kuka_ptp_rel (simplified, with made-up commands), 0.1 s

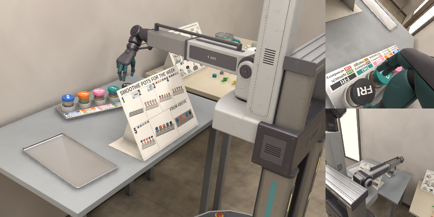R joints 8 87 236 36 -95 -102, 734 11 128, 0 0 -100, -9 100 0, 68, tips 15 6 122, 24 89 123, 6 89 123, -9 32 79, -18 32 70. Torso joints 711. Base. Camera -546 1528 914, 51 -74 -44, -80 -59 6

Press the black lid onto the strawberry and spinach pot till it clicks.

PTP_REL {A1 0.22, A2 0.47, A3 -1.4, A4 0.00, A5 -0.51, A6 0.10}
GRIP(69.5)
SET_thumb({thumb_x 0.5, thumb_y -2.1, thumb_z -0.6})
SET_index({index_x -0.1, index_y 2.7, index_z -0.6})
SET_middle({middle_x 0.0, middle_y 2.4, middle_z 0.0})
